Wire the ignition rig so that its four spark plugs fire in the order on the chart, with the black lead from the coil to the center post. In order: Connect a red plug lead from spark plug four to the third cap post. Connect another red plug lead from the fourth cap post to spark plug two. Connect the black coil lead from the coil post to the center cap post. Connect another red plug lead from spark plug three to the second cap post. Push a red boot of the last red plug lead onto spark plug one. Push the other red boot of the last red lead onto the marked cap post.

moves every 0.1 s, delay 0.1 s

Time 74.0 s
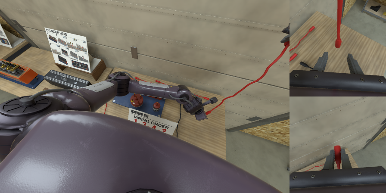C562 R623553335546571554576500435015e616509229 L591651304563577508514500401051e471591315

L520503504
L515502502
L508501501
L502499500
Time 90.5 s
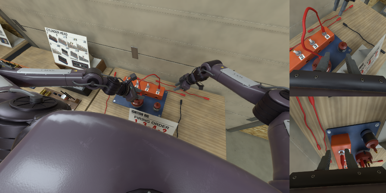C562 R557659357459590517461500408035e595565277 L497634327560576524538500407042e385556296

R521498492496500490500 L536492489
R521498493496501490500 L537492489
R522498493496501491500 L537493491500501500500
R522499493496500491500 L536495495
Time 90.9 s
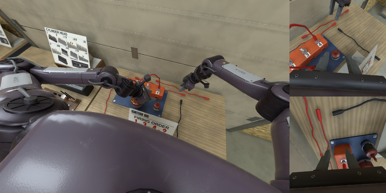C562 R567659355473596511461500408039e594561278 L513630323560576524538500407045e396567308

R522498493496500490500 L537496499
R522498492496500490503 L537498502500501500504
R522498493496501490500 L537499504
R521498493496501491504 L537499505500501500500e540508517
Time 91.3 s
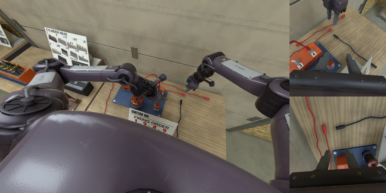C562 R577658352487599505460500408039e592558280 L530629323560576523536500407045e412576317

R520498493496500491500 L536498505500502500500
R519498493496500491500 L532498504500502500504
R514498494497500493500 L524498502
R509498495498500496500 L515499501
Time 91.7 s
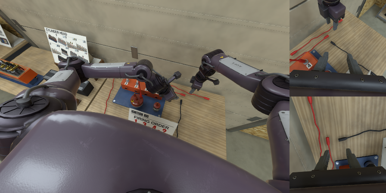C562 R585658350501600499460500409043e588557282 L545628326561577522534499406049e428579323

L507499500
hold
L499499499500500500503
hold
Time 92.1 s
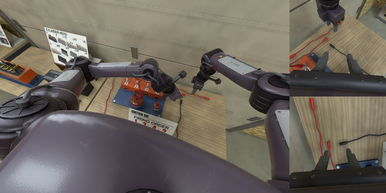C562 R588658350504600498460499409043e586557283 L549628326561577522534500406049e432580324

R500499497 L500499499500500500494
hold
hold
L499499499501500500504
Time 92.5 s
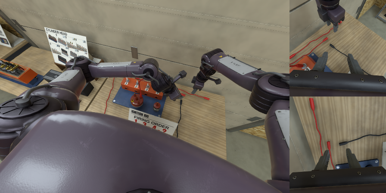C562 R588658350504600497460499409043e587557283 L549628327561577521534499406052e432579324

Re497501502 Le502503502
R499498498e499503502 L500499498500500500500e504506503
R500498498e500506501 Le505508503
Re500507501 L500498499e505508504
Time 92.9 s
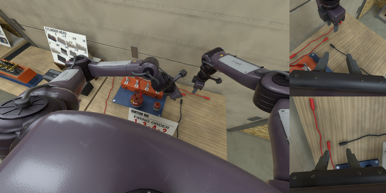C562 R588655350504600498460500409043e588554283 L549626327561577522534500406046e433578325

Re500509500 Le505509504
Re501510500 Le506510505
Re501510500 Le506511505
Re500510500 Le507511505
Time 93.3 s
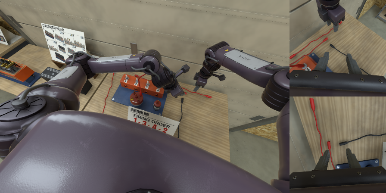C562 R588648350504600498460500409043e590550282 L549618327561576522534500406046e434575327

Re499511501 Le507511505
Re499511501 Le507511504
Re498511501 Le507510504
Re498511501 Le506509504
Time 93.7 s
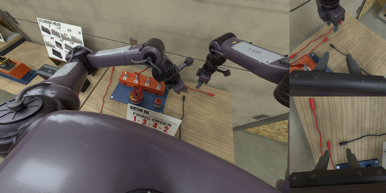C562 R588639350504600498460500409043e592544281 L549609327561576522534500406046e437571329

Re497511501 Le506508504
Re497509502 Le505507503
Re496508502 L500500498e504507502
R499500498e496507502 L500500499e503505501
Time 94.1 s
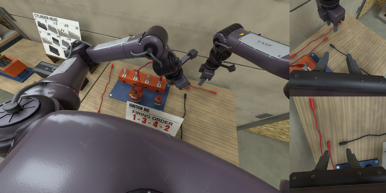C562 R588631350504600498460499409043e593540280 L549601327561577522534500406046e439567330

Re496506502 Le502504501
hold
R500500498
hold
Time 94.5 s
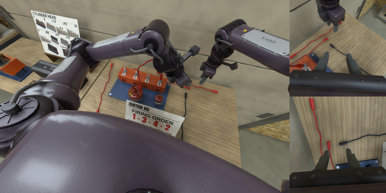C562 R588628350504600498460499408043e593538280 L549598327561577522534500406046e440565331

hold
hold
hold
R500499497 L500500497
R500499495 L500500496 B502501501
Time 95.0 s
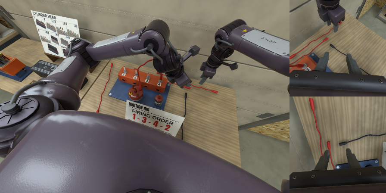C562 R588628350504600498460499409043e593539280 L549599327561577522534500406046e440565331

R501499493 L501499494 B504502502
R502500492500501499500 L502499493500501500500 B505502503
R503500491 L502500492 B506502503
R503499488500501500500 L502500490500501500500 B507503504
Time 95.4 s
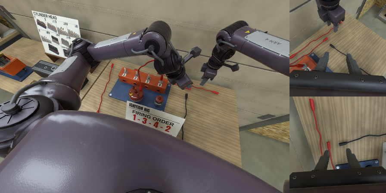C562 R589628347505600497459500409043e595538278 L550599324561577521533500406046e442565331

R503499486 L503499488 B508504504
R504499485500501500500 L503499486500501500500 B509504505
R504499483500501500500 L503499485 B510504506
R504500482500501500500 L503500484500501500500 B511505507
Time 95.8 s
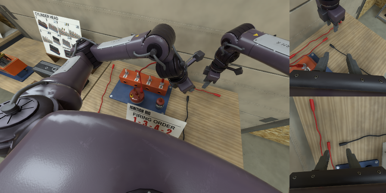C562 R591628342505600498458500409043e601537273 L552599319561577520532500405046e445565331

R505500481500502500500 L504500483500502500500 B513505507
R505500480 L504499482 B513506507
R505500479500501500500 L504499482500501500500 B514506507
R505499478500502500500 L504499480500502500500 B514506508
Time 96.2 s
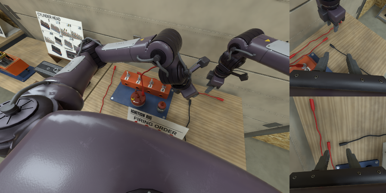C562 R593628333505600498456500410043e608537266 L554599312561577519530500405046e449565331

R505498478500502500500 L504499479500502500500 B514506508
R505499477 L504500479500502500500 B515506508
R505499477500502500500 L504499479 B515506508
R505500478 L504499480500501500500 B515507508
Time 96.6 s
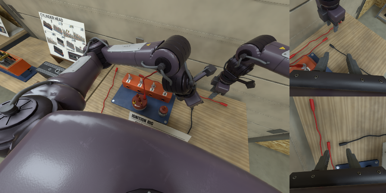C562 R596628324505600498454500411043e614537258 L556599303562577517527500404046e456565331

R505500477499502500500 L503500480500502500500 B515507508
R504499477 L502500480500502500500 B515506508
R503499478500501500500 L502499480500502500500e514494499 B514506508
R504499478500502500500e507498484 L503498480 B513506508
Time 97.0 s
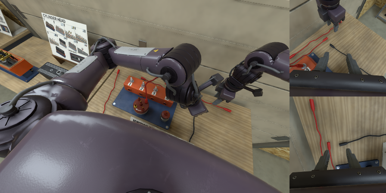C562 R599628314505600497451500413043e619537250 L558599295562577516525500403046e463564330

R503499479 L502499481500501500500e512491499 B513506508
R502498481500501500500 L502499483500501500500 B513505507
R502499482500501500500 L501499484500501500500e511493498 B512505506
R503500484500501500500 L502499485500502500500 B511505506
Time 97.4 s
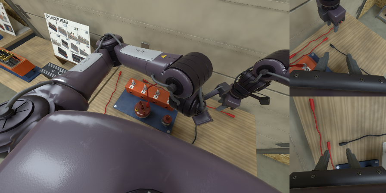C562 R601628306504600498449500414043e623537242 L560599287562577515523500403046e470560330

R502499485500501500500 L501500486e508494498 B510504506
R501499486500501500500 L500500488 B509504505
R501499487500501500500 L500498489 B507503504
R501499489 L500499490500501500500e505496499 B506503503
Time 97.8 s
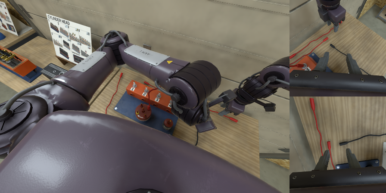C562 R602628299504600498448500415043e625537236 L561599282563577514522500402046e474557329

R500499492 L499500492 B505502503
R499499494 L499499494 B504502502
R499499496499501500500
L499499498 B501500501
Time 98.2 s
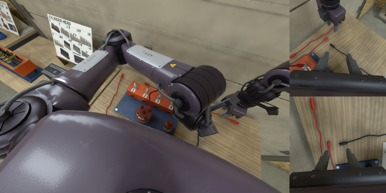C562 R603628296504600497448500415043e626538233 L561599279563577513521500402046e477555328

hold
hold
hold
hold
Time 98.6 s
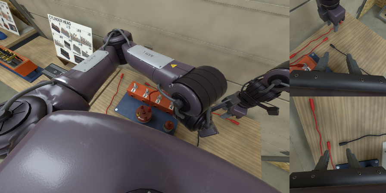C562 R603628296504600497447499415043e625538233 L561599279563577513521500402046e477555328

R502502499499500498500
R508506499498500496500e497496510
R516511499496500493500e494490517
R522514499494500491500e491489524
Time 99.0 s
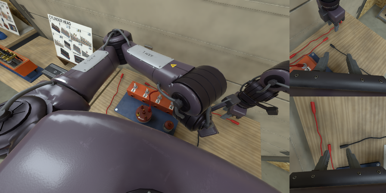C562 R606630296508600494447499415043e625537235 L561599279563577513521500402046e477555328

R526516499493500489500
R528517499493500488500
R528518498493500488500
R528517498493500488500e489506527
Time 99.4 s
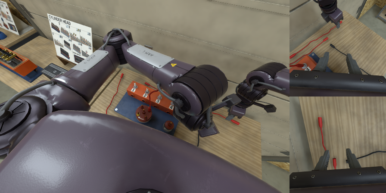C562 R618638296524596484447499415043e621535245 L561598279563577513521500402046e478555328

R527517498493499488500
R527517499493499488503
R527518498493500488500
R526517499494500488500
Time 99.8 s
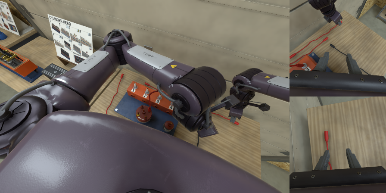C562 R631647296541587473447499415043e616540257 L561599279563577513521500402046e477555328

R526516499494500488496
R527515498493499488500
R526515498493499489500
R523515499494500489505
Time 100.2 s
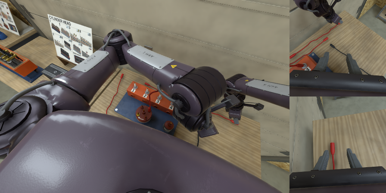C562 R643655295555575465447499415042e609549266 L561599279563577513521500402046e477555328

R517511499496500492500
R510506499498499495500e490520506
R504501499499500497500
hold
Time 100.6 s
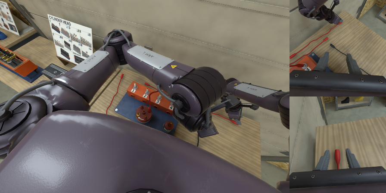C562 R651660295563567460447500415041e603560271 L561600279563577513521500402046e478555328

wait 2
R499499499
hold
R498499499
R497499500
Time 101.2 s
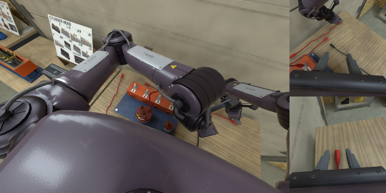C562 R651660295563567460447500415041e602561272 L561600279563577513521500402046e477555328

hold
hold
hold
R499500499
R500503499500499500503
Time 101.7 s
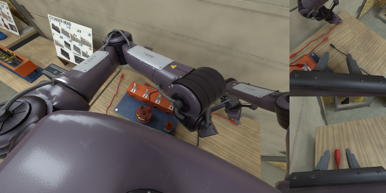C562 R650660295563567460447500415041e602561272 L561600279563577513521500402046e477555328

R501508499e497512500
R502511499500500500496
R502513498
R502513498500500500491
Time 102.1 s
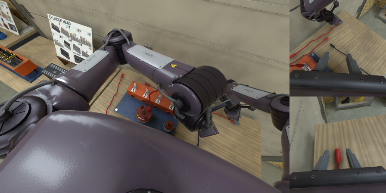C562 R652664295563567460447499415044e601564272 L561599279563577513521500402046e478555328

R502513498e493520498
R502512498
R501509497
R499505498
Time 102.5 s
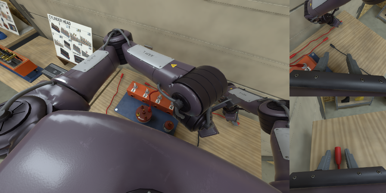C562 R653670295563567460447499415035e599571271 L561599279563577513521500402046e478555328

hold
R499499499
R499499499500500500464
hold
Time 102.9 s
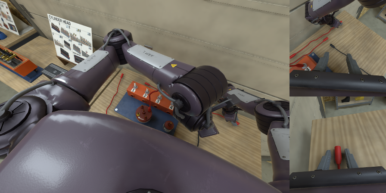C562 R653671295563567460447499415035e598572272 L561599279563577513521500402046e478555328

hold
hold
hold
hold
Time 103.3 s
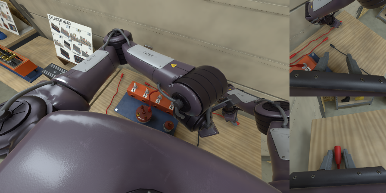C562 R653671295563567460447499415020e597572272 L561599279563577513521500402046e478555328

hold
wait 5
R498497499
hold
hold
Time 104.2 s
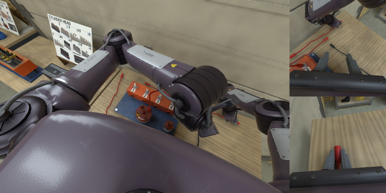C562 R653671295563567460447499415015e597572272 L561599279563577513521500402046e478555328

hold
R498494498
R498489498
R498481498501500499500
R499474498
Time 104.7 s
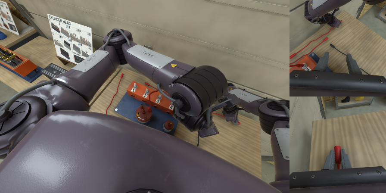C562 R653669295563567460447499415015e599570271 L561599279563577513521500402046e478555328

R500470497503499499500
R501469497505499498500
R502469497507499496500
R504469497509498495500
